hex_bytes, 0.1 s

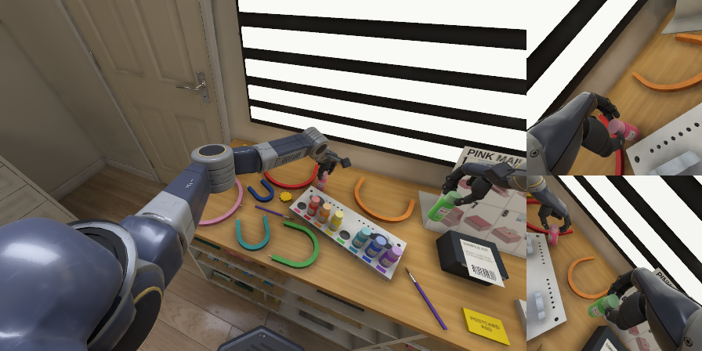R 505 420 331, -1 100 0, 8 0 100, 20, tips 14 29 124, 24 64 125, 6 63 125, -10 43 56, -22 42 51. L 237 562 551, 0 100 0, -70 0 -71, 33, tips 14 -23 124, 24 -71 125, 7 -72 125, -10 -42 58, -22 -41 53. Base. Camera 656, 0 72 70, 100 0 0

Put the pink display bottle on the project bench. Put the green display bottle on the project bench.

7F77FC9328077F97DAF498008008008008008008008008008008008008008008008018047FD8008008009E880C7FA80080080080080080080080080B819805803812800800800
